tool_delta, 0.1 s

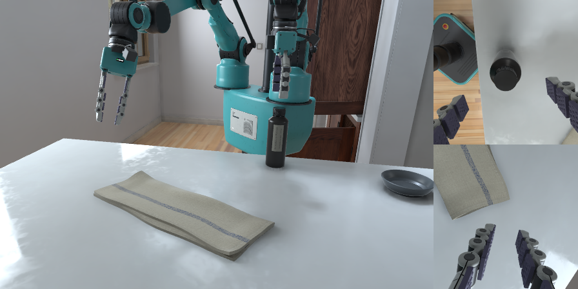R -264 203 803, -15 93 -34, -92 -26 -30, 30. L 181 157 930, 0 100 0, 0 0 -100, 100. Camera 1374, 1 32 95, 100 -2 0

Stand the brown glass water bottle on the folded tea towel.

R500500499 L501499500500500500500
